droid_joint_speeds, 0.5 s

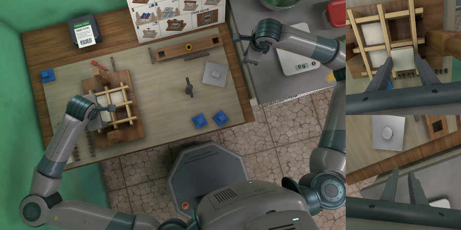R joints 81 43 -73 106 -94 102 3, 594 -240 141, 0 -1 -100, 84 -54 0, 24. L joints 78 65 -75 111 87 -96 -48, 542 402 115, 0 0 -100, -100 5 0, 55. Torso joints 723. Base. Camera 358 155 1199, 9 -3 -100, -30 -95 0

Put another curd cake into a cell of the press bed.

[0.00, 0.00, 0.00, 0.00, 0.00, 0.00, 0.00, 0.81, -0.04, 0.00, -0.01, 0.00, -0.03, 0.04, 0.00, 0.60, 0.000, 0.000, 0.000, 0.000]
